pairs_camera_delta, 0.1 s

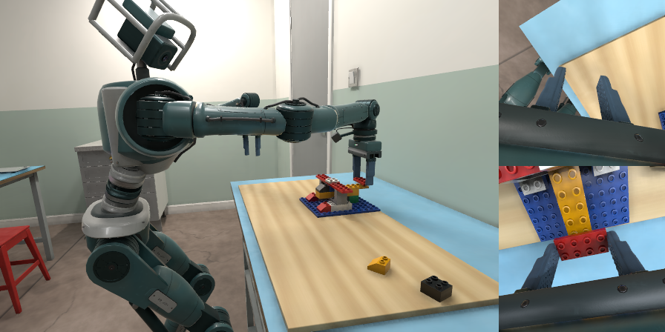R 353 38 871, 5 98 21, -14 -20 97, 63. L 12 -55 1150, 4 98 21, 85 7 -52, 42. Base. Camera 325, -5 -98 -21

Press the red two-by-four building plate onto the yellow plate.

R: position x=+0 y=+0 z=+0 rotation rx=-0.2 ry=-0.2 rz=-0.1 grip=-10 | L: position x=+0 y=+0 z=+0 grip=+1 | base forward=+0 left=+0 turn_left=+0.0
